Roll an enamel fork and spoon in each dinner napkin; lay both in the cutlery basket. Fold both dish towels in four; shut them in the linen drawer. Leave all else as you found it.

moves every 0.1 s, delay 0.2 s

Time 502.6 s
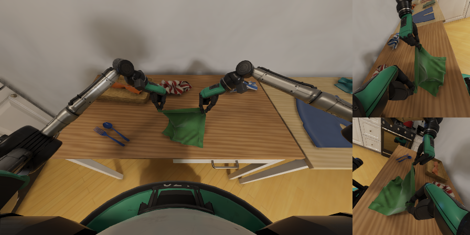C555 R537611339497597476403503524000t511542624i517556626m506545563r490543556l478542551e612555281 L485607339501597475414488450000t506456624i518453624m506455562r490457556l478458551e409576278 E500552

R502516516502501499500 L499519519502500501500
R502516515502500500500 L499520519502500501500
R501515515502500500500 L499519518
R502514515 L499517517502500500500
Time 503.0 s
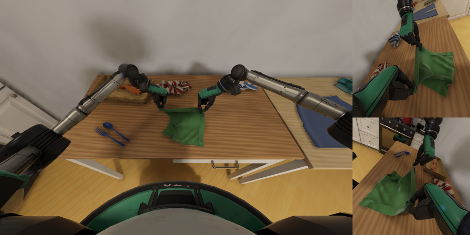C555 R537618346497598478403502524000t511542624i517556626m506545563r490543556l478542551e608557284 L484615347501597477414489450000t506456624i518453624m506455562r490457556l478458551e413578280 E500552

R502513514502500500500 L498515515502500500500
R501512513502500500500 L497514514
R501512512 L497514513502500501500
R501512512 L497514513
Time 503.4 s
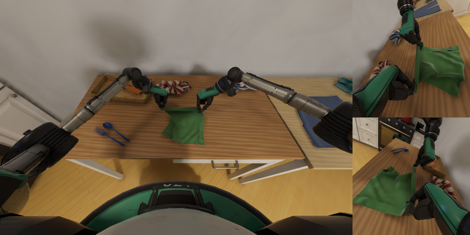C555 R537624351497598480403502524000t511542624i517556626m506545563r490543556l478542551e604560287 L484622353501598479414490450000t506456624i518453624m506455562r490457556l478458551e417578282 E500552

R502512512502500500500 L497514513502500500500
R502511511 L497513513
R502511510 L497513513
R502511511501501499500 L497512513502500501500
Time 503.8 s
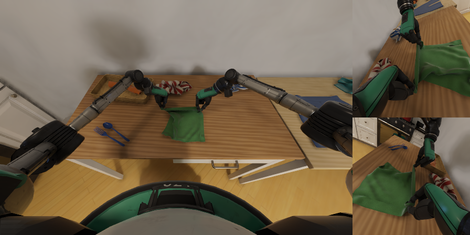C555 R537629356496598482403501524000t511542624i517556626m506545563r490543556l478542551e599562289 L484628358501598481414491450000t506456624i518453624m506455562r490457556l478458551e421579284 E500552

R501511510 L497512511
R501507507 L497508507
R502502503501500500500
hold
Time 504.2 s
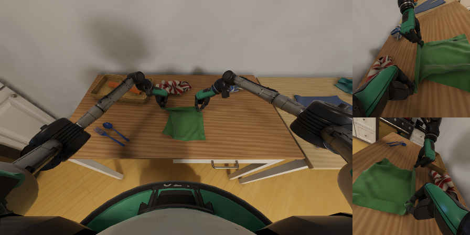C555 R536633360497598482403501524000t511543624i517556626m506545563r490543556l478542551e595564292 L483633363501598482414492449000t506456624i518453624m506455562r490457556l478458551e425579286 E500552

hold
R502502501 L498501501
R502504502 L499501501
R501505503 L500501501
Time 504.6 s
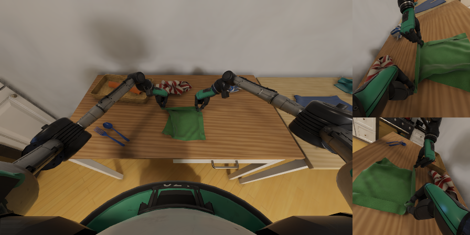C555 R537633360497598483403501524000t511543624i517556626m506545563r490543556l478542551e594564292 L483633363501598482414492449000t506456624i518453624m506455562r490457556l478458551e425579287 E500552

R501504503 L500500501
R501505503 L500500501
R501505502 L500500501
hold
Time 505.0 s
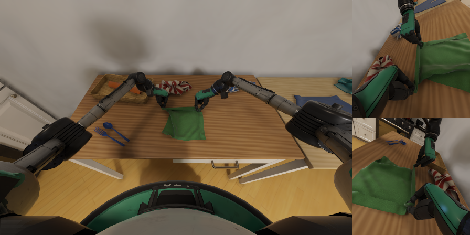C555 R536635361497598483403501524000t511542624i517556626m506545563r490543556l478542551e592565292 L484633364501598482414492449000t506456624i518453624m506455562r490457556l478458551e426579287 E500552

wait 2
L500500500
R501501500t505513495i502486494m500500501r500500501
Rt504500499i500498498m500500502r500499504l501498503
Rt504484501i499512500m500500506r500498508l501498506
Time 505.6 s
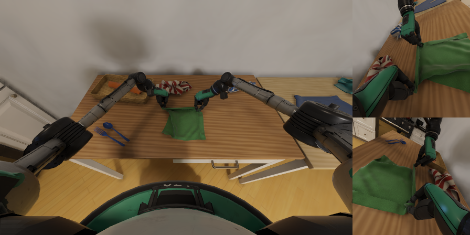C555 R536636362497599483403501524000t511542624i517556626m506545563r490543556l478542551e591566293 L484633364501598482414492449000t506456624i518453624m506455562r490457556l478458551e426579287 E500552

Rt504479501i498516500m500499506r500498505l501498507
Rt503478501i498516500
Rt501488500i499510500m500500502r500500502l500499503
Rt500497500i500503500m500500502r500500502
